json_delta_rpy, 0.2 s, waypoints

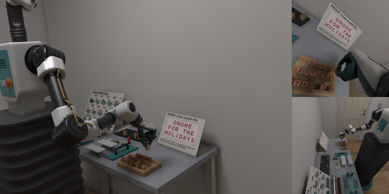R 343 -380 125, 0 0 -100, 95 -31 0, 4, tips 16 34 124, 17 61 126, 7 45 62, -10 43 56, -22 42 51. Base. Camera -554 -1146 595, 75 63 -20, 63 -78 -8

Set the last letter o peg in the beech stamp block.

{"arm": {"position": {"x": -41.5, "y": -1.1, "z": -22.2}, "rotation": {"roll": 0.1, "pitch": 0.0, "yaw": 8.5}, "grip": 0.00, "thumb": {"thumb_x": 2.3, "thumb_y": 16.8, "thumb_z": -5.9}, "index": {"index_x": 2.2, "index_y": -16.6, "index_z": -6.0}, "middle": {"middle_x": 0.0, "middle_y": -0.1, "middle_z": 0.5}, "ring": {"ring_x": -0.3, "ring_y": -0.6, "ring_z": 0.1}, "little": {"little_x": 0.6, "little_y": -0.8, "little_z": 0.0}}}
